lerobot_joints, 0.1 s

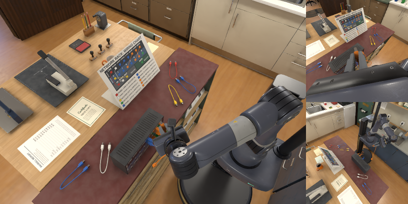R joints 27 23 70 -53 100 -96, 342 -339 1307, -54 -61 -58, -83 51 24, 13. Torso joints 583. Base. Camera 673 -162 2005, -48 -33 -82, -57 82 0
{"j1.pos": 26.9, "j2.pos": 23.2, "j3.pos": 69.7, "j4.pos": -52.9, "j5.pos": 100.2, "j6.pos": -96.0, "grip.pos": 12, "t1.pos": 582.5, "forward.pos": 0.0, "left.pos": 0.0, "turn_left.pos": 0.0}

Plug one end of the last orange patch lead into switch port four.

{"j1.pos": 26.3, "j2.pos": 26.2, "j3.pos": 72.3, "j4.pos": -53.8, "j5.pos": 100.7, "j6.pos": -98.2, "grip.pos": 0, "t1.pos": 582.5, "forward.pos": -0.1, "left.pos": -0.2, "turn_left.pos": 0.0}
